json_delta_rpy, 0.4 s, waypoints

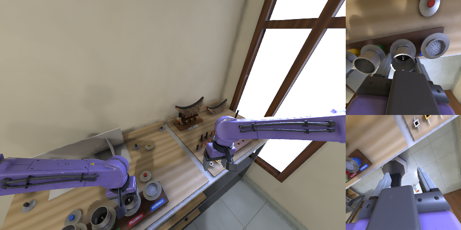R 391 -242 245, 0 0 -100, 0 -100 0, 74. L 368 131 147, 0 0 -100, 2 -100 0, 59. Base. Camera 137 -15 715, 80 -14 -58, -18 -98 0

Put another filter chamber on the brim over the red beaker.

{"left": {"position": {"x": -0.5, "y": 0.1, "z": -12.2}, "rotation": {"roll": -0.1, "pitch": 0.3, "yaw": -0.1}, "grip": 0.49}, "base": {"forward": 0.0, "left": 0.0, "turn_left": -0.1}}
